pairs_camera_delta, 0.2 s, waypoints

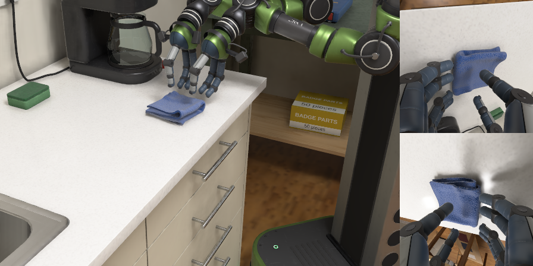R -56 -132 1325, -14 99 9, 52 0 85, 41, tips 0 -29 146, 12 28 147, -12 28 146. L 1 -111 1289, -36 90 23, -53 1 -85, 41, tips 0 29 145, 12 -28 147, -12 -28 146. Camera 596, 2 -87 -49

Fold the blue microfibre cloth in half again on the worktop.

R: position x=-5 y=-15 z=-10 rotation rx=+5.6 ry=+2.6 rz=-3.3 grip=-1 thumb thumb_x=+0 thumb_y=+0 thumb_z=+0 index index_x=+0 index_y=+0 index_z=+0 middle middle_x=+0 middle_y=+0 middle_z=+0 | L: position x=+0 y=-18 z=-11 rotation rx=+4.2 ry=+1.5 rz=-2.6 grip=-1 thumb thumb_x=+0 thumb_y=+0 thumb_z=+0 index index_x=+0 index_y=+0 index_z=+0 middle middle_x=+0 middle_y=+0 middle_z=+0
